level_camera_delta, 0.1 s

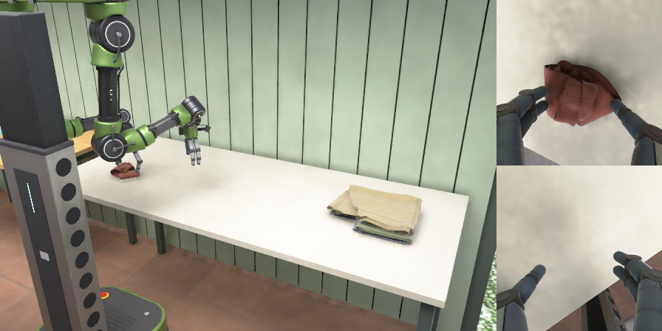R -247 679 1701, 0 100 0, 38 1 -92, 100, tips 0 -59 146, 12 58 147, -12 58 147. L -585 809 1922, -25 96 11, 88 27 -39, 91, tips 0 55 145, 12 -54 147, -12 -53 146. Base. Camera 856, -1 39 92, 100 2 0

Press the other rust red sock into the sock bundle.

R500500500500500500501t500500500i500500500m500500500 L500504501500500500501t500501499i500499500m500500500 B500500500
